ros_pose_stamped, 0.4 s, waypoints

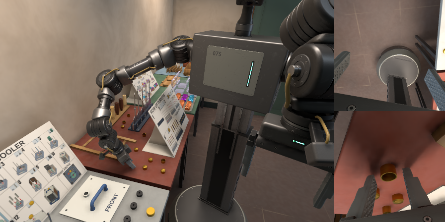R 365 -345 24, -41 23 -88, -49 -87 0, 39. L 581 252 465, 0 0 -100, 0 -100 0, 110. Camera 917 219 747, -74 -48 -47, -56 83 3
right_pose: {position: {x: 0.3646, y: -0.3450, z: 0.0240}, orientation: {x: -0.939, y: 0.245, z: 0.235, w: 0.059}}
right_gripper: {position: 0.0392}
left_pose: {position: {x: 0.5810, y: 0.2515, z: 0.4651}, orientation: {x: -1.000, y: 0.000, z: 0.000, w: 0.000}}
left_gripper: {position: 0.1100}

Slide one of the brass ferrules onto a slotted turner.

right_pose: {position: {x: 0.3644, y: -0.3452, z: 0.0184}, orientation: {x: -0.939, y: 0.245, z: 0.234, w: 0.058}}
left_pose: {position: {x: 0.5812, y: 0.2519, z: 0.4649}, orientation: {x: -1.000, y: 0.000, z: 0.000, w: 0.000}}
